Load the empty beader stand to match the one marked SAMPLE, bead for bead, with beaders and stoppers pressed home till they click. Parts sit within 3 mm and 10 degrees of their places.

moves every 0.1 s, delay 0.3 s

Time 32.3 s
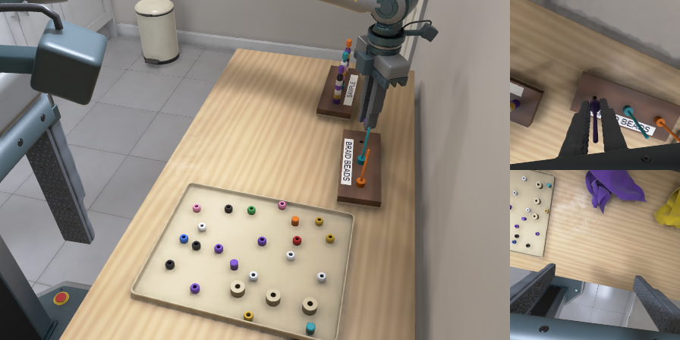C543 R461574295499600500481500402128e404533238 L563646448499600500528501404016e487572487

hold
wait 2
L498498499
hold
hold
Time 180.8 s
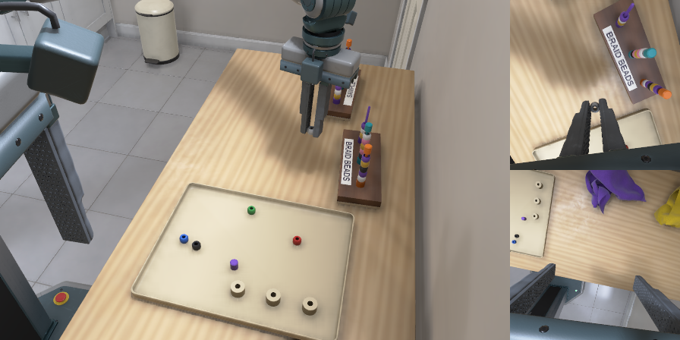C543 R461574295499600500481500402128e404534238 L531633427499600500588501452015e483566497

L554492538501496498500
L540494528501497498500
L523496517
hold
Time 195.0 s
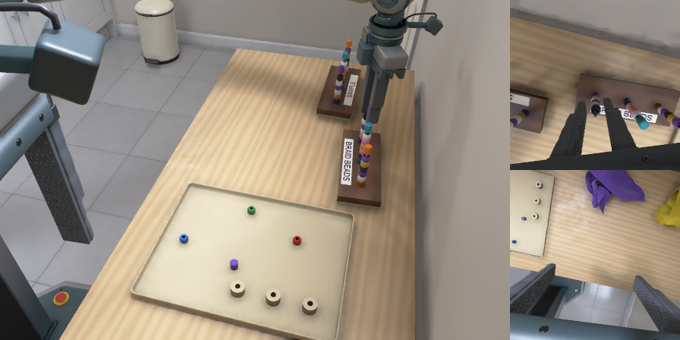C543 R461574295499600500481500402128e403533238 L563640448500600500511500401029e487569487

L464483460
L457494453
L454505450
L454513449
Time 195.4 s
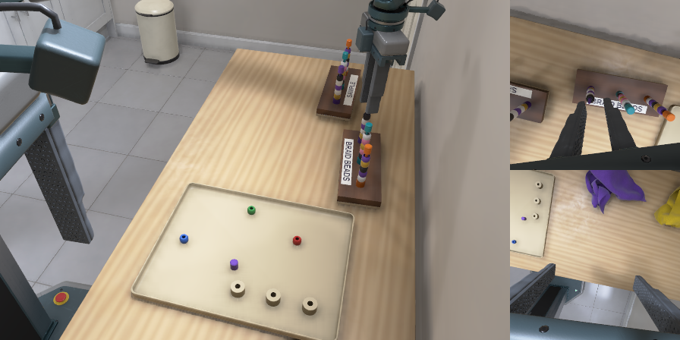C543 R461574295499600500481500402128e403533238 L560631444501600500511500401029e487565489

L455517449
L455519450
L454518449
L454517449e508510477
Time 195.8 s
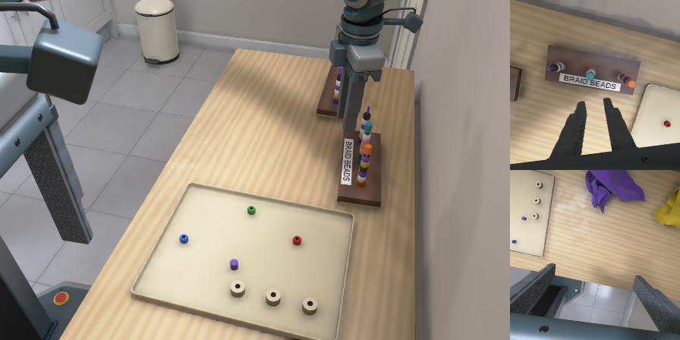C543 R461574295499600500481500402128e403533238 L544631427501600501511501401029e487565489

L454517449e509510472
L455518449e509509470
L455519449
L455520449
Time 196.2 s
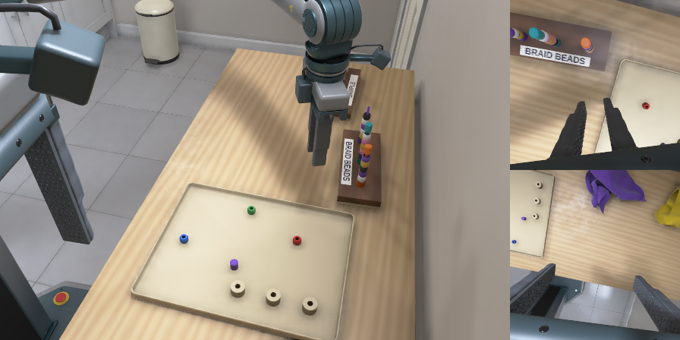C543 R461574295499600500481500402128e403533238 L529638409501600501511501401029e489569483

L456519448
L456520448
L455519449
L455518452
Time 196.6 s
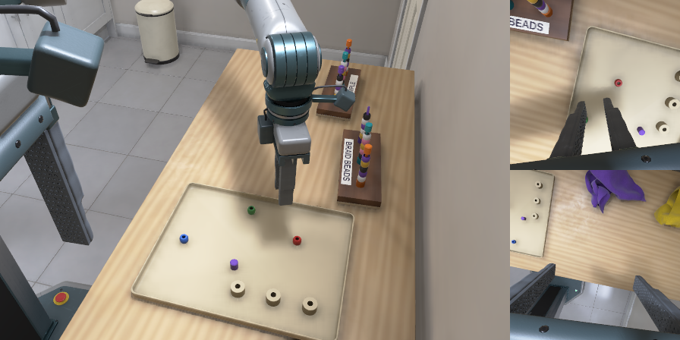C543 R461574295499600500481500402128e403533238 L513645391501600501511501401029e492572472

L466513466
L480507481
L493502494
hold
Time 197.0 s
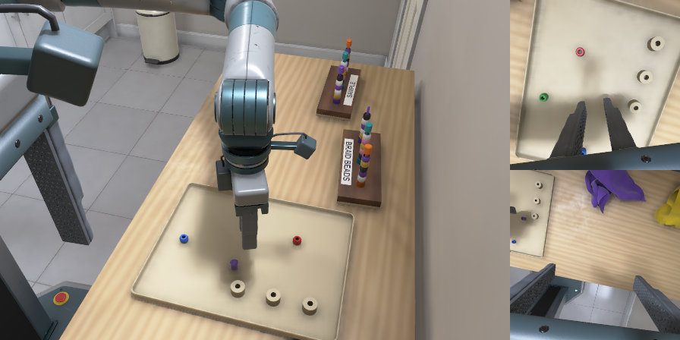C543 R461574295499600500481500402128e403533238 L497652372501600501511501401029e493577456

L499499501
hold
hold
hold
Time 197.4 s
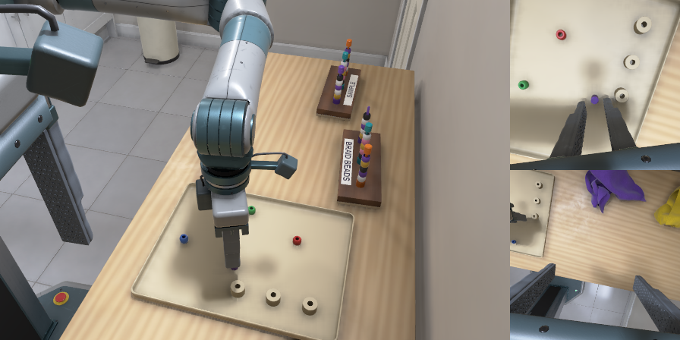C543 R461574295499600500481500402128e404533238 L492654367500600501511501401029e493579451

hold
L500499502
L500499503
hold
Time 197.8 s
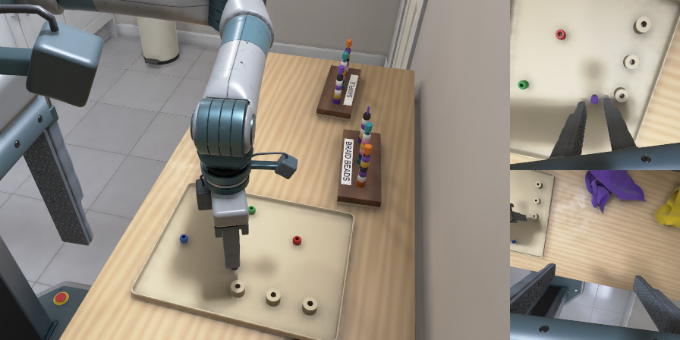C543 R461574295499600500481500402128e403533238 L492654367500600500511500401029e493579451

hold
hold
L500505501
L501512500
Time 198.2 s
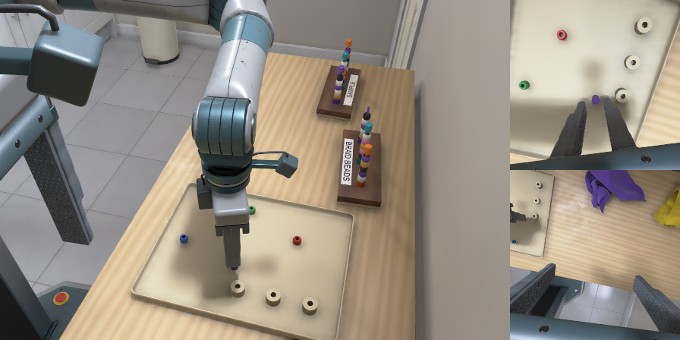C543 R461574295499600500481500402128e404533238 L492654368500600500511500401029e493579452

L501518501
L501519501
L500516501
L500511501
hold
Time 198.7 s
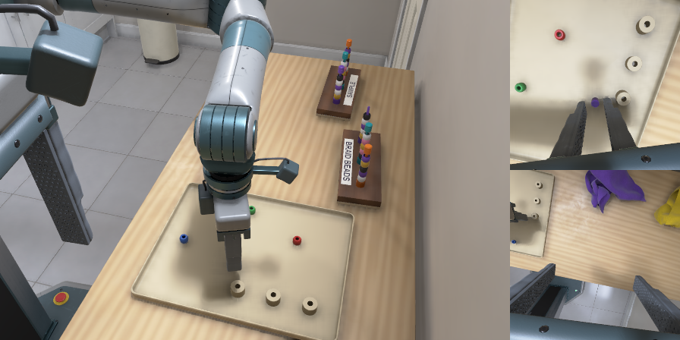C543 R461574295499600500481500402128e403533238 L492657367500600501511501401029e493581451

hold
hold
L499499501500500500471
hold
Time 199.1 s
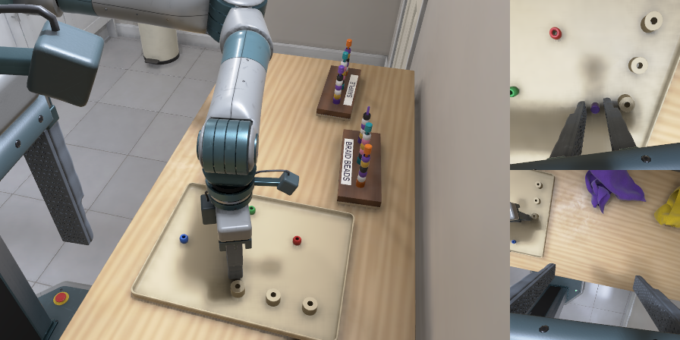C543 R461574295499600500481500402128e404533238 L493662367500600501511500401029e493584451

hold
hold
hold
hold
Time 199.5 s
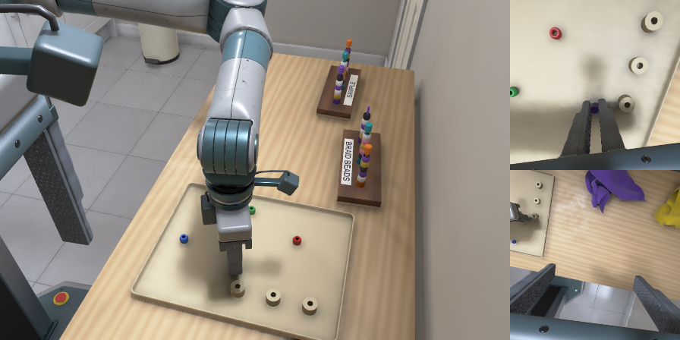C543 R461574295499600500481500402128e403533238 L493662367500600501511501401013e493584451

L500489500
L501479502
L509470511
L517469523
L527471536
L534475544
L537479547
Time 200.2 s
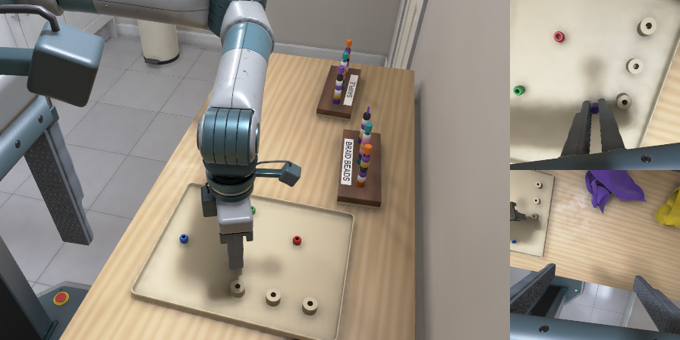C543 R461574295499600500481500402128e404533238 L494656368501600501511500401013e493581452

L538480547
L538480546
L539479547
L539480548
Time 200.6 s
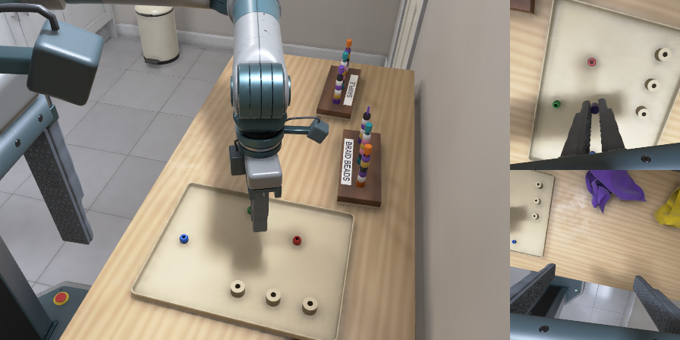C543 R461574295499600500481500402128e404533238 L505647382500600500511500401013e493575465

L539481548
L539480548
L538479548
L537479547
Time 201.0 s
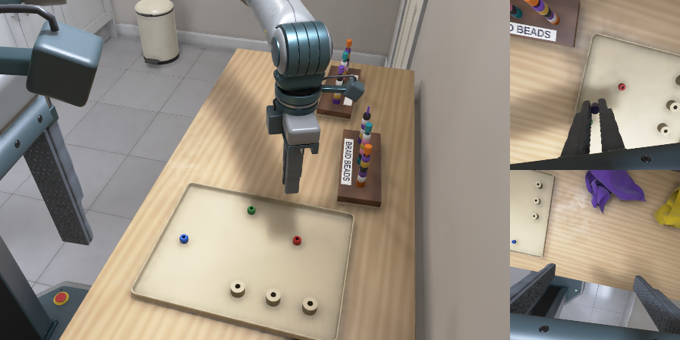C543 R461574295499600500481500402128e403533238 L519640398500600500511500401013e491570477

L538480547e494487514
L538482546
L538485548
L539491548
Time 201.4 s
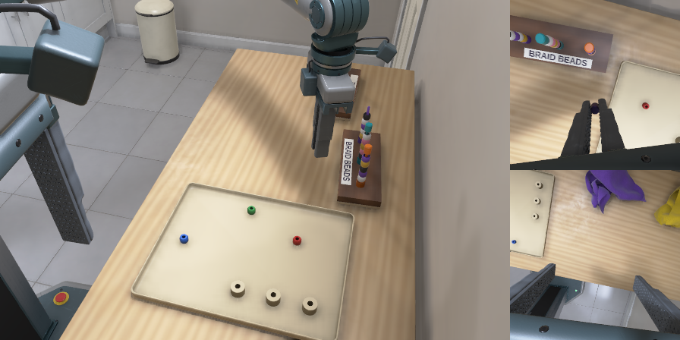C543 R461574295499600500481500402128e403533238 L534634414500600500511500401013e488567485

L540495549
L540498549
L537498547
L527497534
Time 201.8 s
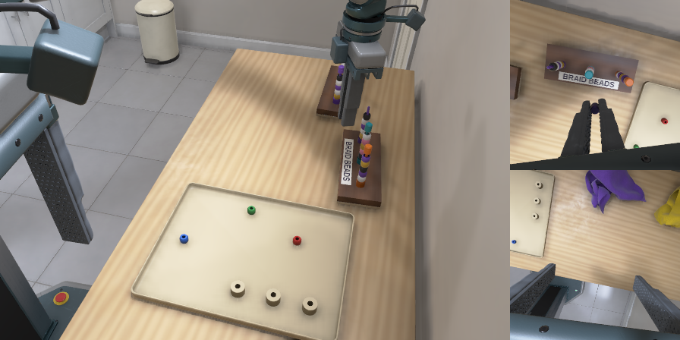C543 R461574295499600500481500402128e403533238 L548628430499600500511500401013e487563489

L516497519
L506498507
hold
hold
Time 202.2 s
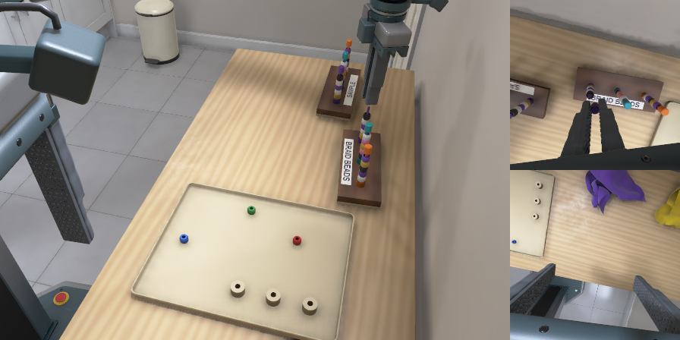C543 R461574295499600500481500402128e403533238 L562628446499600500511500401013e487563487

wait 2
L499499500
L498503500
L495509499
L495515499
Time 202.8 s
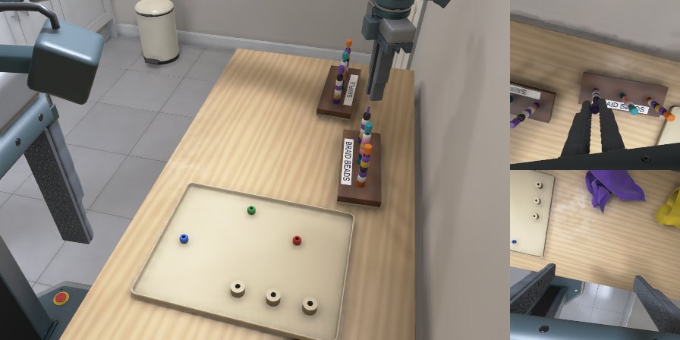C543 R461574295499600500481500402128e403533238 L563628448500600501511501401013e488563487

L496517499
L498516500
L498514501
L498512501
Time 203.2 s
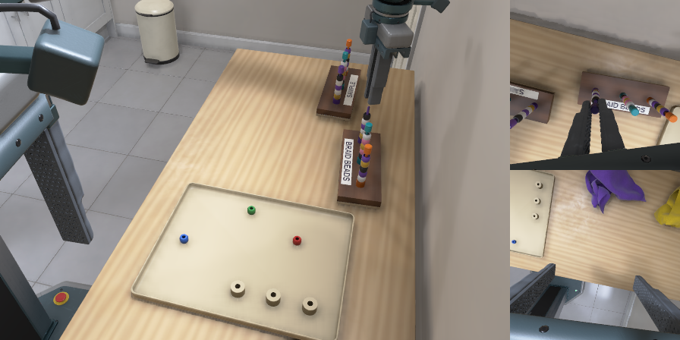C543 R461574295499600500481500402128e403533238 L563630448500600501511501401013e487564488

L497510501
L497509501
L498509501
L499506501
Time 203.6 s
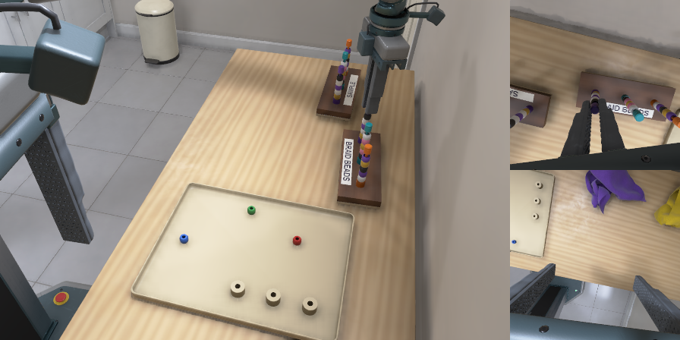C543 R461574295499600500481500402128e403533238 L562636448500600500511500401013e487567488

L499502502
L499500502500500501514
L499500502500500501504
hold
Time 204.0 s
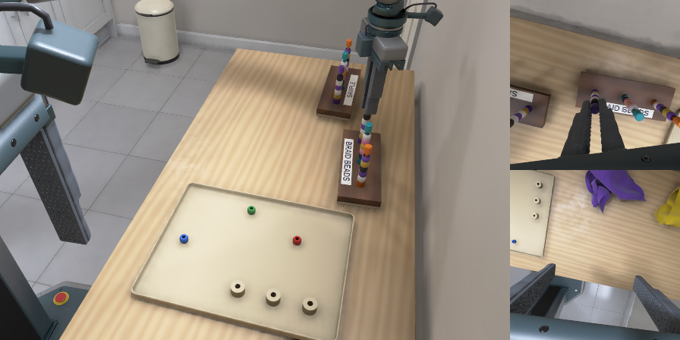C543 R460574295499600500481500402128e403533238 L562636447501600500511500401013e487567488

hold
hold
L498498500500500499497
L499499500
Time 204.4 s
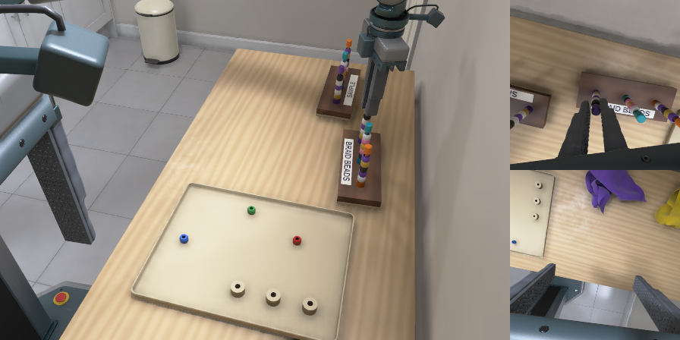C543 R461574295499600500481500402128e403533238 L562637448500600500511500401017e487567488

L499497501
L499492501
L499490501
hold
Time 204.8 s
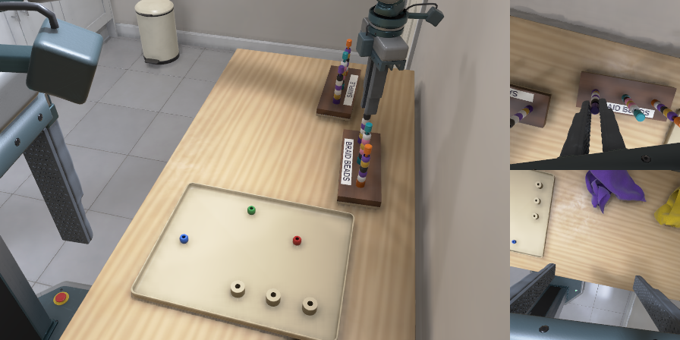C543 R461573295499600500481500402128e403533238 L562636448500600500511500401014e487567488

L498496500
hold
hold
hold
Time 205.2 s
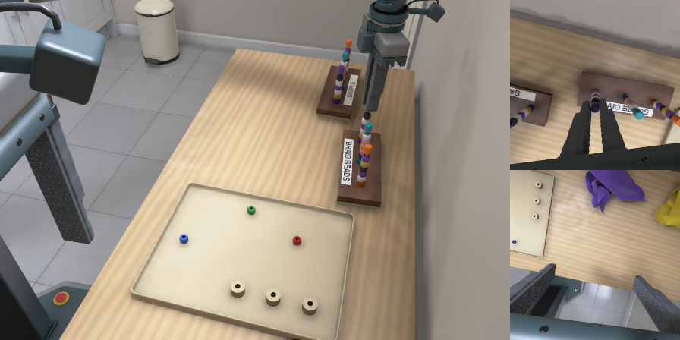C543 R461574295499600500481500402128e403533238 L562634448500600500511500401014e487566488

hold
hold
hold
L498499499
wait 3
L499492501500500500515
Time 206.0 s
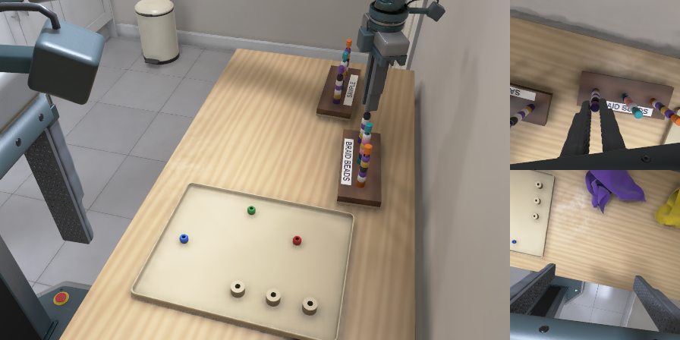C543 R461574295499600500481500402128e403533238 L562634448500600500511500401014e487566488

L498483501500500500540
L496469500500500500540
L491459500500500500540
L481452500500500500540
L471451500500500500540
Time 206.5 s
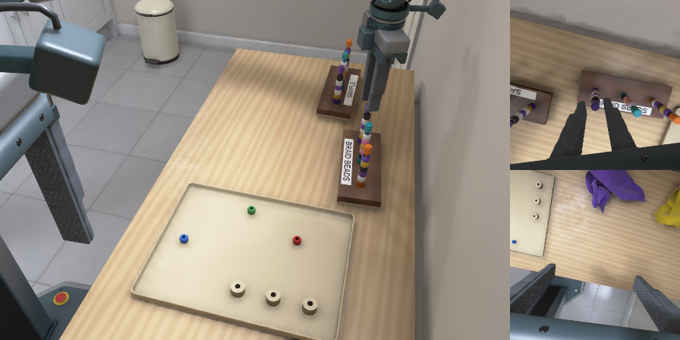C543 R461574295499600500481500402128e403533238 L562632448500600500511500401044e487565488

L467455501500500500534
L468461501
L475471501
L482481500
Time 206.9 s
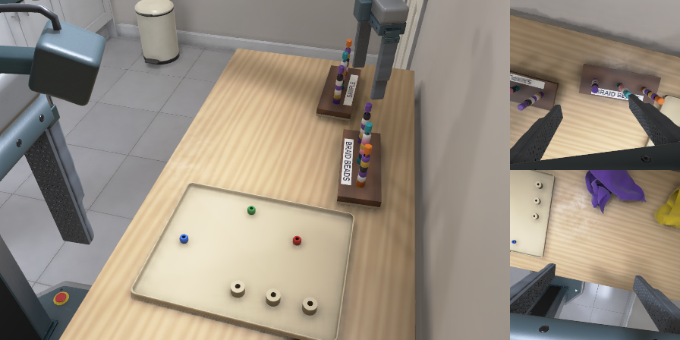C543 R461574295499600500481500402128e403533238 L557616448501600501511501401123e485558493

L490491500
hold
L498498501
hold
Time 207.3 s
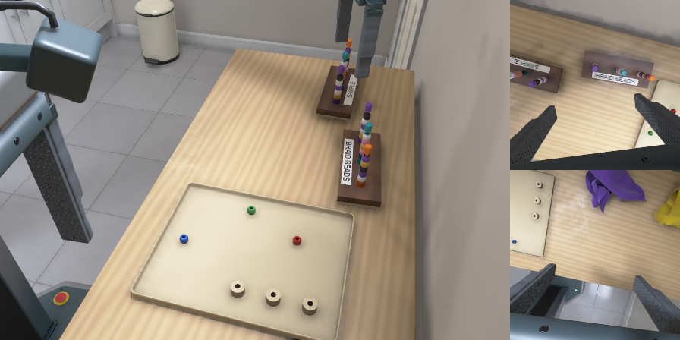C543 R461573295499600500481500402128e403533238 L548605448501600501511501401128e481553499

hold
hold
hold
hold
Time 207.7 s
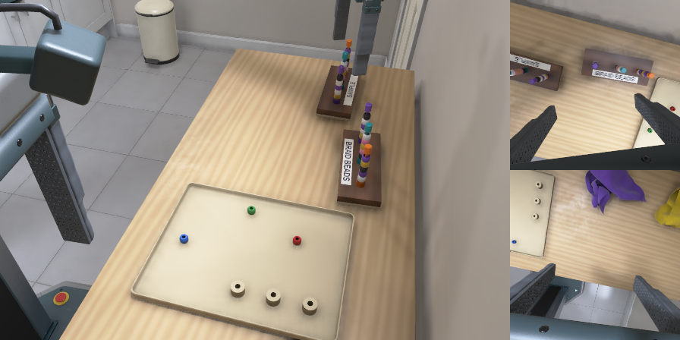C543 R461574295499600500481500402128e403533238 L547604448501600501511501401128e481553500

hold
hold
hold
hold
